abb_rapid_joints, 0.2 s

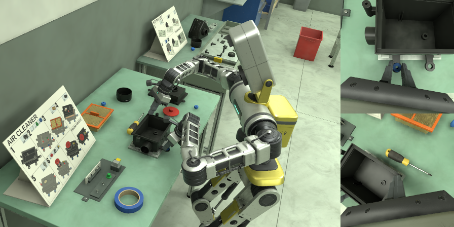R joints 67 67 -64 124 -110 79 37, 439 -239 100, 40 13 -91, 31 -95 0, 0. L joints 76 18 -90 119 -128 79 62, 373 -49 45, 35 -29 -89, -64 -77 -1, 22. Torso joints 388. Base. Camera 605 1194 1075, -15 -82 -56, -99 10 11
T_ROB_R: MoveAbsJ [66.7,66.6,-64.1,124.1,-110.3,78.7,37.4], vmax, fine, tool0;
T_ROB_R: g_MoveTo 0.0;
T_ROB_L: MoveAbsJ [76.1,18.4,-90.0,118.5,-127.6,79.4,61.8], vmax, fine, tool0;
T_ROB_L: g_MoveTo 22.2;
Set_torso [388.4];
Set_base [0.0,0.0,0.0];

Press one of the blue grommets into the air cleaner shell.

T_ROB_R: MoveAbsJ [65.9,66.2,-64.9,123.2,-110.5,78.4,37.2], vmax, fine, tool0;
T_ROB_L: MoveAbsJ [74.9,18.3,-91.0,117.4,-128.9,78.2,61.4], vmax, fine, tool0;
T_ROB_L: g_MoveTo 0.0;
Set_torso [387.6];
Set_base [-0.1,0.0,0.0];
